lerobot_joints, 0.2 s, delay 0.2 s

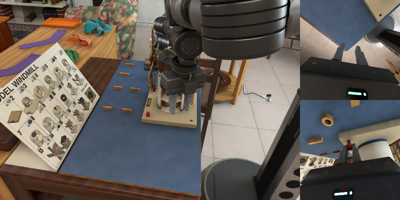R joints 63 20 -105 61 -29 22 42, 556 -67 61, -2 67 -74, -100 -3 0, 15. L joints 88 44 -103 121 -78 -9 108, 429 283 233, 0 0 -100, -85 -53 0, 34. Torso joints 905. Base. Camera 426 811 661, 13 -78 -61, -98 -18 1
{"right_j1.pos": 62.8, "right_j2.pos": 19.9, "right_j3.pos": -105.3, "right_j4.pos": 60.6, "right_j5.pos": -29.1, "right_j6.pos": 22.0, "right_j7.pos": 42.0, "right_grip.pos": 13, "left_j1.pos": 87.7, "left_j2.pos": 43.5, "left_j3.pos": -103.4, "left_j4.pos": 120.5, "left_j5.pos": -78.1, "left_j6.pos": -9.0, "left_j7.pos": 108.1, "left_grip.pos": 31, "t1.pos": 904.8, "forward.pos": 0.0, "left.pos": 0.0, "turn_left.pos": 0.0}

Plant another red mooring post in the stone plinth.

{"right_j1.pos": 62.4, "right_j2.pos": 19.2, "right_j3.pos": -105.4, "right_j4.pos": 58.8, "right_j5.pos": -29.1, "right_j6.pos": 22.7, "right_j7.pos": 41.6, "right_grip.pos": 0, "left_j1.pos": 87.6, "left_j2.pos": 43.4, "left_j3.pos": -103.4, "left_j4.pos": 119.9, "left_j5.pos": -78.0, "left_j6.pos": -8.8, "left_j7.pos": 107.6, "left_grip.pos": 31, "t1.pos": 904.6, "forward.pos": 0.0, "left.pos": 0.0, "turn_left.pos": 0.0}
